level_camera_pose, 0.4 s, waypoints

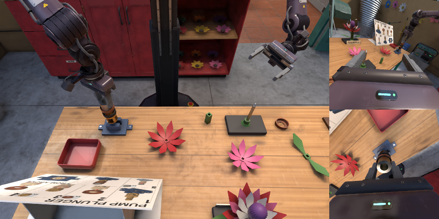R -232 509 462, 0 100 0, -85 0 53, 40. L 357 470 585, -80 7 -60, -60 -26 76, 110. Base. Camera 678, -3 77 64, 100 4 0
R442627366500600500415500553040 L589618396420507440440474576110 B500500500

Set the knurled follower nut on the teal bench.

R442627366500600500405500470031 L589617396420507440440474576110 B500501500
